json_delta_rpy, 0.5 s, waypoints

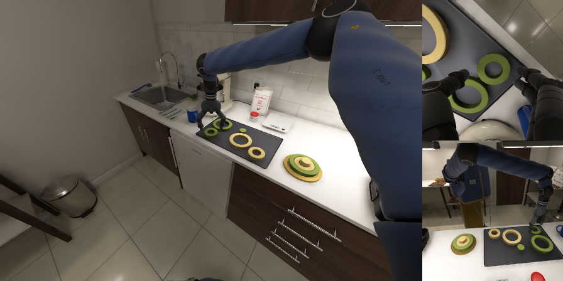R 857 99 69, 0 -1 -100, -9 100 -1, 97, tips 0 -61 177, 15 59 178, -15 59 178. Camera 143 9 556, 76 10 -64, 13 -99 0

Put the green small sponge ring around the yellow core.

{"arm": {"position": {"x": 0.9, "y": 1.8, "z": -22.0}, "rotation": {"roll": 0.1, "pitch": -0.3, "yaw": 0.1}, "thumb": {"thumb_x": 0.0, "thumb_y": -0.2, "thumb_z": 0.0}, "index": {"index_x": 0.0, "index_y": 0.4, "index_z": 0.0}, "middle": {"middle_x": 0.0, "middle_y": 0.4, "middle_z": 0.0}}}
